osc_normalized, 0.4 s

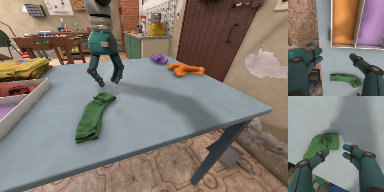R 544 -5 75, -5 8 -100, 56 -82 -9, 34, tips 0 -26 146, 12 25 147, -12 25 147. L 398 271 118, 0 0 -100, 100 0 0, 69, tips 0 44 145, 12 -43 147, -12 -43 147. Base. Head -17 34. Camera 193 -26 235, 79 -24 -57, -30 -95 0

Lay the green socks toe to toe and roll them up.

[0.011, -0.014, 0.001, 0.000, 0.000, 0.000, 0.46, 0.000, 0.000, 0.000, 0.000, 0.000, 0.000, 0.000, 0.000, 0.000, 0.000, 0.000, 0.000, 0.000, 0.000, 0.000, -0.11, 0.000, 0.000, 0.000, 0.000, 0.000, 0.000, 0.000, 0.000, 0.000, 0.000, 0.000, 0.000, 0.000, 0.000]
